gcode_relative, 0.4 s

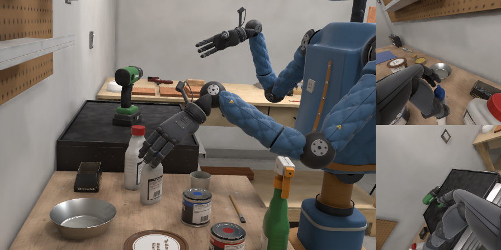R 420 -367 410, 56 81 -18, 70 -58 -43, 96, tips 17 -13 122, 29 106 124, 6 107 125, -18 107 121. L 650 216 143, 46 -26 -85, -50 -87 0, 59, tips 17 -9 124, 27 -85 125, 6 -85 125, -16 -85 121. Camera 688 1230 479, -12 -96 -25, -99 11 7

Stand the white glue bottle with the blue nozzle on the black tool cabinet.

T2 G91 G1 X-1.4 Y0.6 Z1.7 A0.0 B0.0 C0.0 S59.6
